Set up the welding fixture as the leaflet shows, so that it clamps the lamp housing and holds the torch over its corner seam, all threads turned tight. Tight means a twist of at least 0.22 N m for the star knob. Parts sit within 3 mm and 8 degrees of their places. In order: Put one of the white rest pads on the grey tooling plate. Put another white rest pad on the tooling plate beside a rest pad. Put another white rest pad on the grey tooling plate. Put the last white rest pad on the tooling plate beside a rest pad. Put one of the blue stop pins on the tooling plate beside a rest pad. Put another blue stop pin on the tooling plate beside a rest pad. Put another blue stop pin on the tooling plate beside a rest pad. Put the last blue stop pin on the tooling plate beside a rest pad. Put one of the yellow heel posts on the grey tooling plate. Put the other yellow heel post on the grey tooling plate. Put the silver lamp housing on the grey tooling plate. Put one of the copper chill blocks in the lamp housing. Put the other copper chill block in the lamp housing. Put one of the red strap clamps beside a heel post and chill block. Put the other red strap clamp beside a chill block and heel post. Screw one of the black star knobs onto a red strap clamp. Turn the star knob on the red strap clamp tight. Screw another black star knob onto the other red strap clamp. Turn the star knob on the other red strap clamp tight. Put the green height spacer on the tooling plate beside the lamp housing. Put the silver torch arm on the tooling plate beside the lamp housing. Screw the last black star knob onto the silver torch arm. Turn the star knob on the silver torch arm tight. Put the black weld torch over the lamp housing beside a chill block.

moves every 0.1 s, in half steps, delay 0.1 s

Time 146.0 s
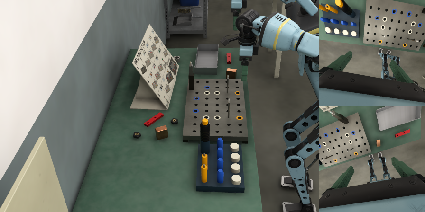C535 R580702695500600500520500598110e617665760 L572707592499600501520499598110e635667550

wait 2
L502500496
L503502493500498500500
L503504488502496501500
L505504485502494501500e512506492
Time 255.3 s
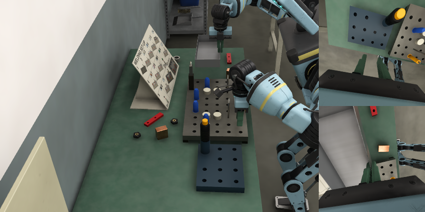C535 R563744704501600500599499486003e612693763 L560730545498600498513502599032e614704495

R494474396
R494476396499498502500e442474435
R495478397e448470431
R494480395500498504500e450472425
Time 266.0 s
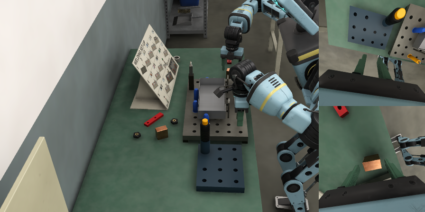C535 R579775710499600500594501465062e623706772 L560730545498600499513502599032e614704495

hold
hold
hold
R500496500
R500480500
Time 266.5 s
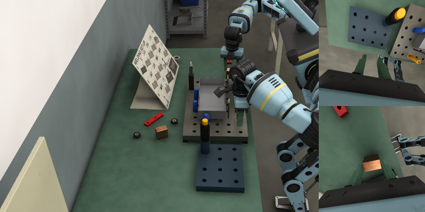C535 R579775710499600500594501465050e623706772 L560730545498600499513502599032e614704495

R500456500
R498426499
R498404495499496502500e505460498 Le502500501
R490410478499476502500e489456486
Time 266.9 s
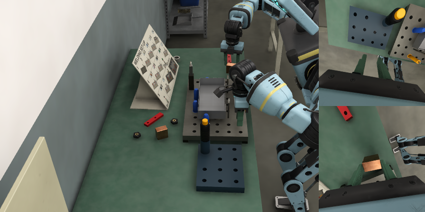C535 R579761710499600500594501466050e624700772 L560730545498600499513502599032e614704495

R480426456500454500500
R473444442500440500500
R471452437500432500500
R472464435500432500500e443478455
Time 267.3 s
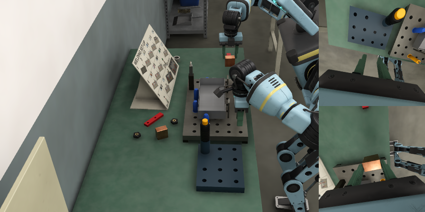C535 R574749698500600500600500508050e614694764 L560730545498600499513502599032e614704496

R472468435499430502500e446476450
R472474435499430502500e448482449
R472476435499430502500e448488444
R472480435500430500500e453492448
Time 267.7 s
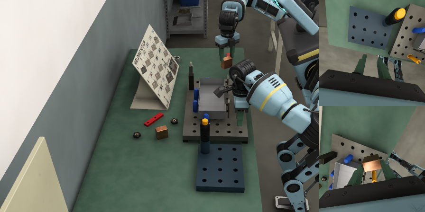C535 R567743684499600500581501558050e602690753 L560730545498600498513502599032e614704495

R472484435500430500500e455494445
R472490435500430500500e458498446
R473494438499432502500e461504445
R473504442499436502500e466508450
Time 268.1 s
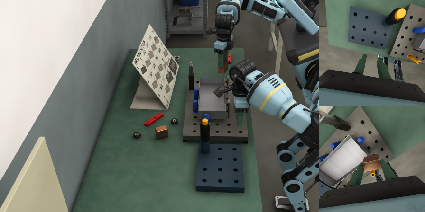C535 R561742670499600500540501592050e592690740 L560730545498600499513502599032e614704496

R477516448500444500500e467514450
R485542465500462500500e476524470
R494564484500482500500e487532490
R499562497500494500500
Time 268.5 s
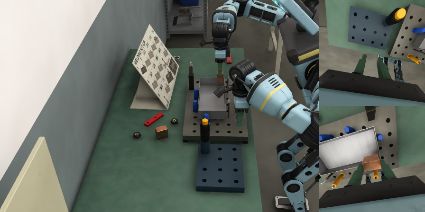C535 R557751662500600500511501599050e587695733 L560730545498600499513502599032e614704495

R502544501
R502520501
R502506501
hold
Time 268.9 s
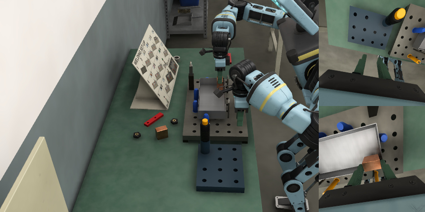C535 R557758662500600500511500599050e586699733 L560730545498600499513502599032e614704495

hold
R504496502
R507498503
R508500506
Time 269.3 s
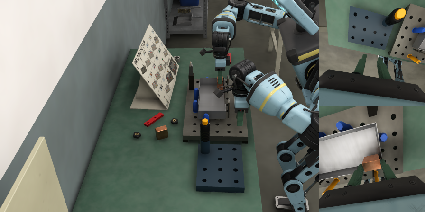C535 R558758662500600500511500599050e586699734 L560730545498600499513502599032e614704495

R506502505
R504502502
R502504501
hold
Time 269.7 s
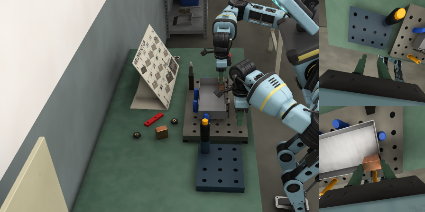C535 R559760663500600500511500599050e587700735 L560730545498600499513502599032e614704495

hold
R500502500500500500510
R500502500500500500509
hold
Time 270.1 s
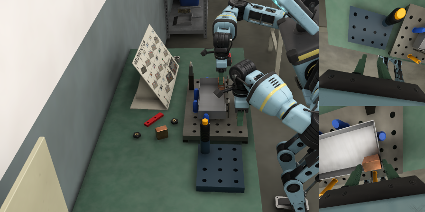C535 R559760663499600500511500599059e587700735 L560730545498600499513502599032e614704495

hold
R500498500
R500480500
R498464499500504500500
R484468502500514500500
